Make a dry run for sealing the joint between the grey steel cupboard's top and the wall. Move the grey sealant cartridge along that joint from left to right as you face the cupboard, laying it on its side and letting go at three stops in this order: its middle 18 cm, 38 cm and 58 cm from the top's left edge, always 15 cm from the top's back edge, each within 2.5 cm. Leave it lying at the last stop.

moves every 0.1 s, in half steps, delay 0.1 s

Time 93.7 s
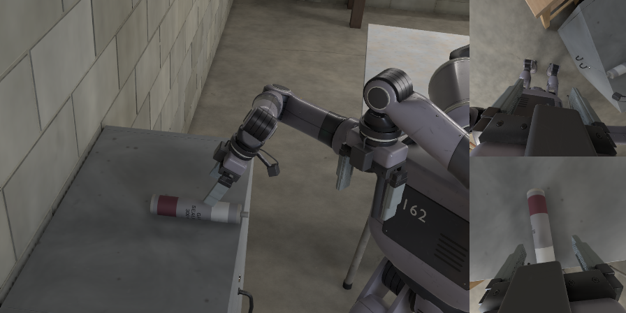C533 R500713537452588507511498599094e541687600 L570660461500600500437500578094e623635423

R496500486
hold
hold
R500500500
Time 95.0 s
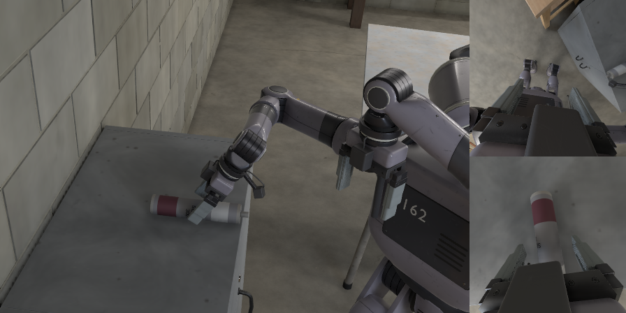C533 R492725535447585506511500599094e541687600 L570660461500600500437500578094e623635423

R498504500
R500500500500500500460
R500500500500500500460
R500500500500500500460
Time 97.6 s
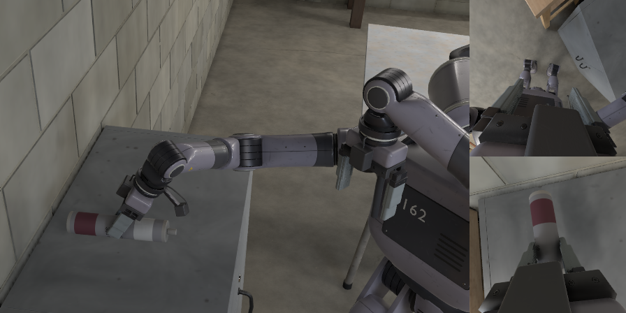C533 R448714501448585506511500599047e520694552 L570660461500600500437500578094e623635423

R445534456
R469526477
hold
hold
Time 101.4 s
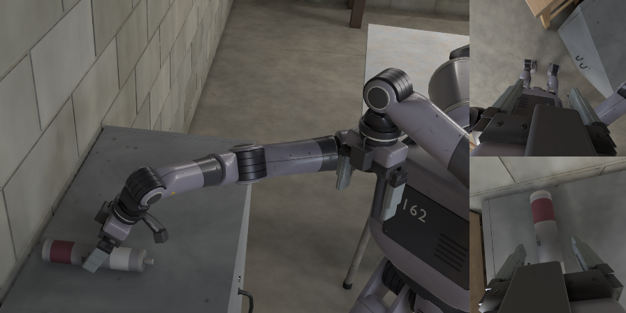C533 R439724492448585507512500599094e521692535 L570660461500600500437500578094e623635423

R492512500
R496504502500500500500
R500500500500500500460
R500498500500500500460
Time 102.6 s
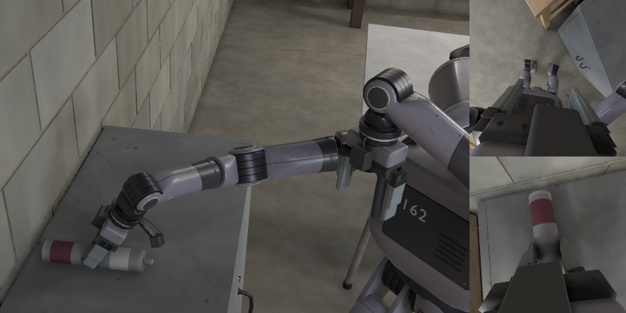C533 R438726492447585507511499599047e521693535 L570660461500600500437500578094e623635423

R500470498498472500500e495500522
R498462504498466502500
R500468510498468502500
R498480508500480502500
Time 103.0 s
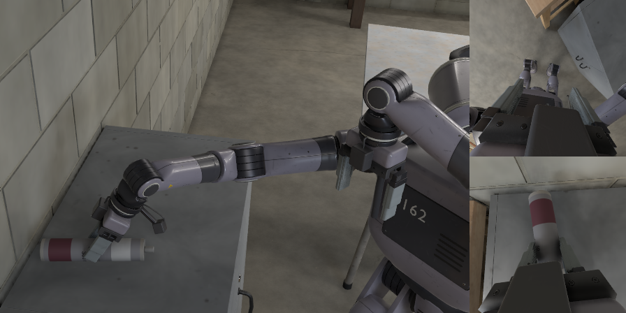C533 R438721493447585496492500600047e520693539 L570660460500600500437500578094e623636423

hold
R500496498
hold
hold
hold
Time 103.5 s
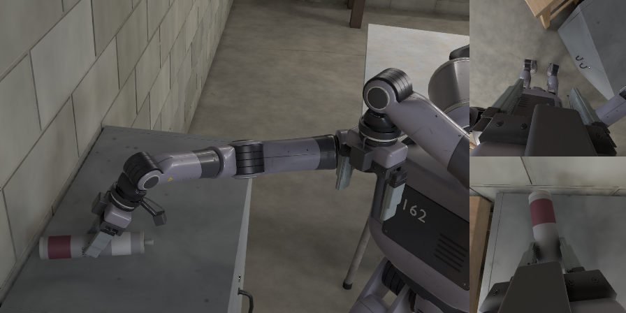C533 R438720493447585493487500599047e520693542 L570660461500600500437500578094e623635423

R502514500
R500532500498500500514
R500532502498500500504
R500520502500500500500
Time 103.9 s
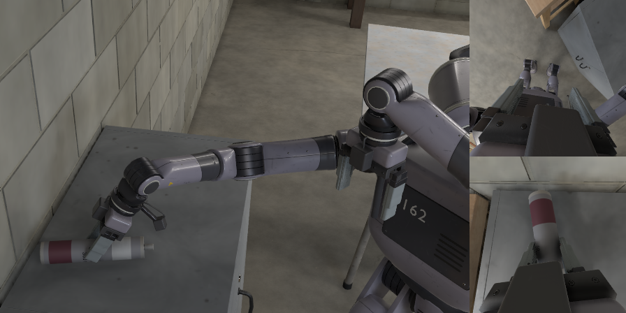C533 R438724493448585492486500599047e520694542 L570660461500600500437500578094e623636423

hold
hold
hold
R500504500500500500540
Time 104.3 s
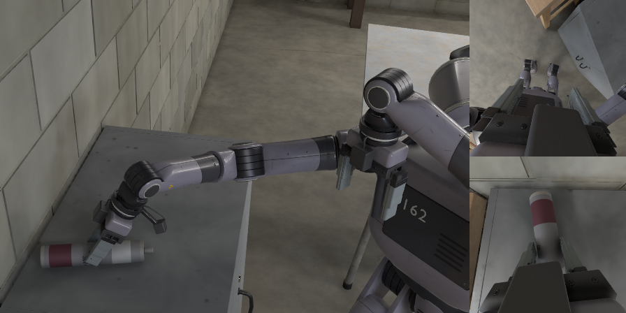C533 R438725493447585492486500599051e520695543 L570660461500600500437500578094e623635423

R500502500500500500540
R500500500500500500540
R500500500500500498529
hold
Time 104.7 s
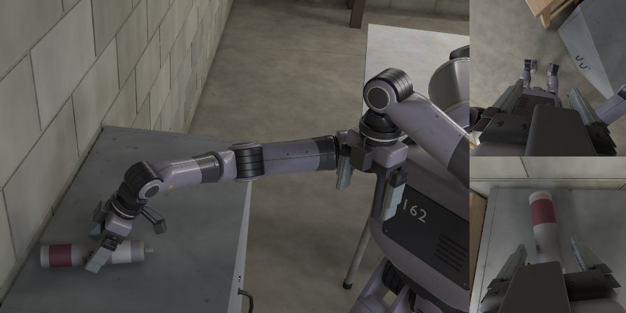C533 R438726494447585492486500599094e520695543 L570660461500600500437500578094e623636423

R500500500500500500500
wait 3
R500500500500500500460
R500500500500500500460
R500500500500500500460
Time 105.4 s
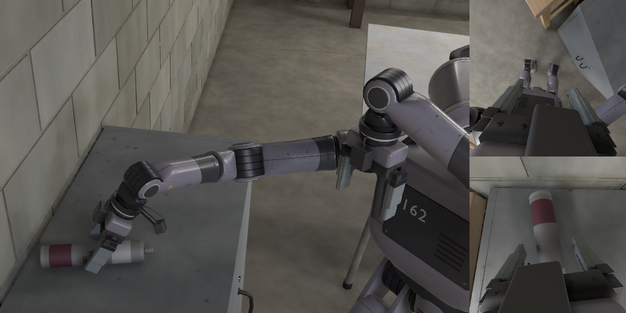C533 R438726493448585492486500599094e520695543 L570660461500600500437500578094e623636423

hold
R500500500500500500460
R502500500500500500460
R502500500500500500460
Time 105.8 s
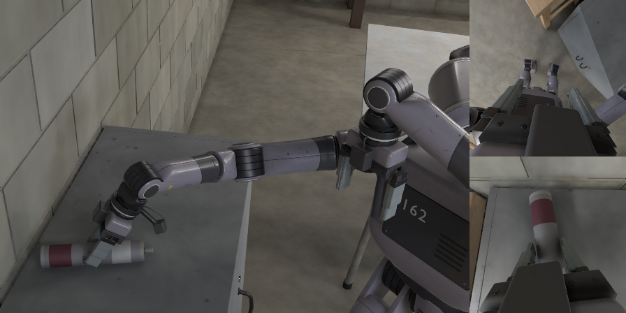C533 R438726493448585492486500599054e520695543 L570660461500600500437500578094e623636423

R500500500500500500460
R500500500500500500490
R500500500500500500490
R500496502500500500490
R500470508
R501440520
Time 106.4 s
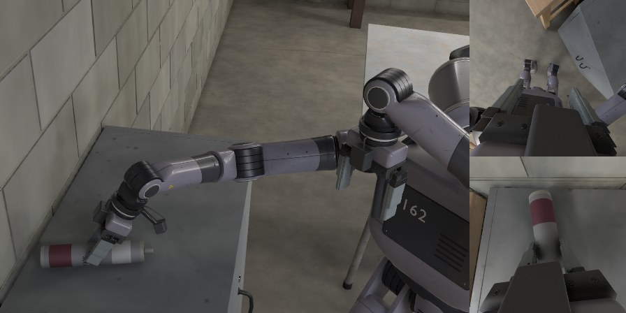C533 R438725494448585493486500599047e520695543 L570660461500600500437500578094e623636423

R506430548
R511444576
R511470596
R513488600
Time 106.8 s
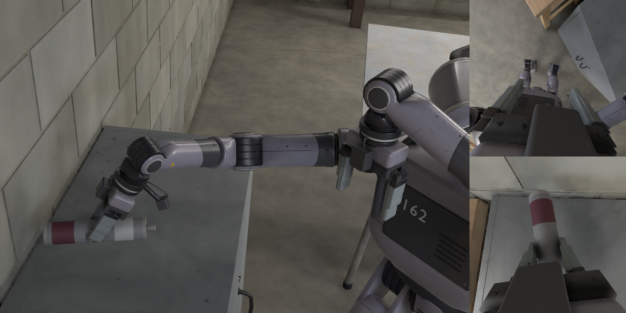C533 R439714503448585493486500599047e520692551 L570660460500600500437500578094e623636423

R514498603
R512498602
R512502602
R513508598502500500500
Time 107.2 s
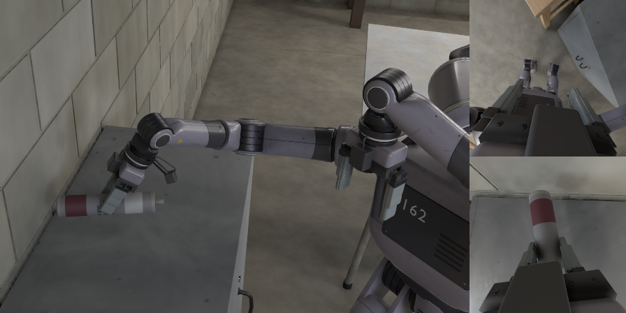C533 R442714527448585492486501599047e525693574 L570660461500600500437500578094e623636423

R511522580
R508534558
R505528530
hold
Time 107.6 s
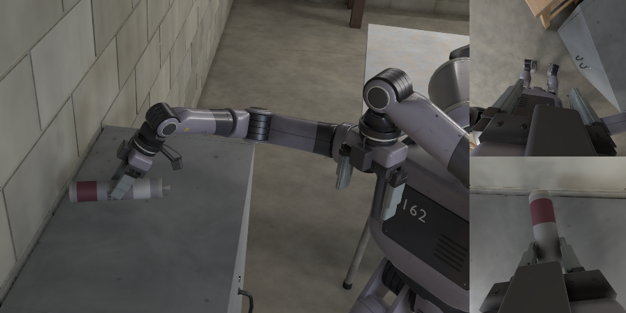C533 R444719543448585493486500599047e530693585 L570660461500600500437500578094e623636423

hold
R500496500500500502500
hold
hold
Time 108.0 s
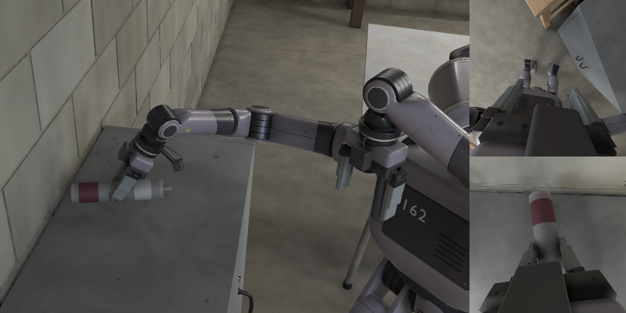C533 R444720543448585493486500599047e530693585 L570660461500600500437500578094e623636423

R500512500
R500530500498500500514
R500530500500500500504
R500518500
